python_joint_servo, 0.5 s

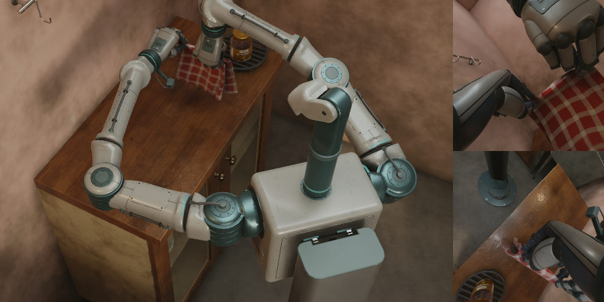R joints 112 -10 88 37 -30 -123 -49, 596 73 1110, 51 -35 -79, -56 55 -61, 0, tips 16 42 122, 22 56 121, 7 53 125, -8 29 64, -17 31 56. L joints 89 63 97 91 -28 -23 -52, 681 162 1113, 53 -52 -67, -48 47 -74, 0, tips 17 -43 122, 23 -57 122, 6 -52 124, -8 -29 64, -17 -31 56. Torso joints 778. Camera -656 421 2358, 59 -18 -79, -27 -96 1
right.servo_j([1.963, -0.170, 1.528, 0.639, -0.524, -2.138, -0.856])
right.gripper.move(0.000)
right.move_thumb(0.016, 0.042, 0.122)
right.move_index(0.022, 0.056, 0.121)
right.move_middle(0.007, 0.053, 0.125)
right.move_ring(-0.008, 0.029, 0.064)
right.move_little(-0.017, 0.031, 0.056)
left.servo_j([1.550, 1.095, 1.686, 1.581, -0.482, -0.398, -0.900])
left.gripper.move(0.000)
left.move_thumb(0.017, -0.043, 0.122)
left.move_index(0.023, -0.057, 0.122)
left.move_middle(0.006, -0.052, 0.124)
left.move_ring(-0.008, -0.029, 0.064)
left.move_little(-0.017, -0.031, 0.056)
torso.move(0.778)

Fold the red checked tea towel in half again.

right.servo_j([1.936, -0.169, 1.605, 0.623, -0.337, -2.151, -0.785])
right.move_thumb(0.019, 0.069, 0.108)
right.move_index(0.021, 0.049, 0.119)
right.move_middle(0.005, 0.036, 0.115)
right.move_ring(-0.008, 0.029, 0.063)
right.move_little(-0.016, 0.031, 0.057)
left.servo_j([1.712, 1.222, 1.568, 1.669, -0.624, -0.554, -0.626])
left.move_thumb(0.019, -0.071, 0.107)
left.move_index(0.021, -0.047, 0.119)
left.move_middle(0.004, -0.036, 0.115)
left.move_ring(-0.009, -0.029, 0.063)
left.move_little(-0.016, -0.031, 0.057)
